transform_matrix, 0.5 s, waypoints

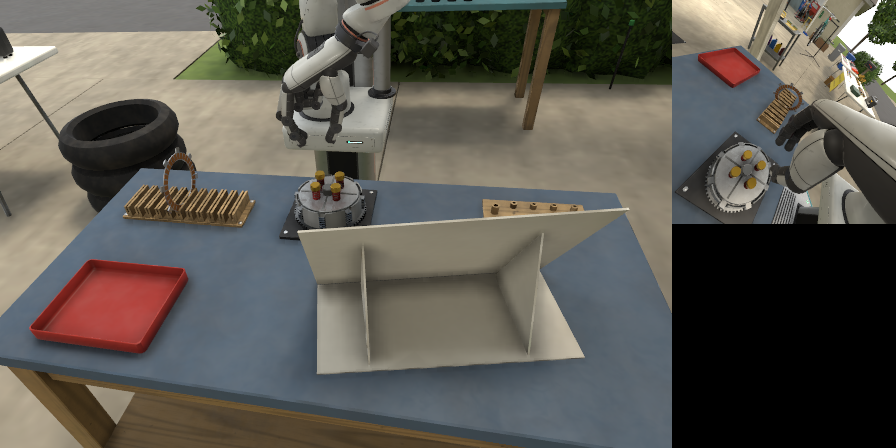R 503 85 190, 0 0 -100, 10 -100 0, 38, tips 22 37 176, 34 96 178, 9 97 178, -14 57 94, -30 56 85. Base. Camera 1304 316 636, -75 -19 -64, -19 98 -7
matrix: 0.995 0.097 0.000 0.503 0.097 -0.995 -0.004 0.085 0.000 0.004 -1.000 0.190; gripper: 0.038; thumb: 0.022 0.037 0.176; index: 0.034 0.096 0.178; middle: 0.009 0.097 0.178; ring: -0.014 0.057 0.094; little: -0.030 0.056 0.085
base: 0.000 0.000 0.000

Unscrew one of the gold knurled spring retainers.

matrix: 0.784 -0.621 -0.005 0.506 -0.621 -0.784 -0.007 0.086 0.001 0.008 -1.000 0.168; gripper: 0.024; thumb: 0.021 0.044 0.177; index: 0.034 0.088 0.178; middle: 0.009 0.090 0.178; little: -0.030 0.055 0.085
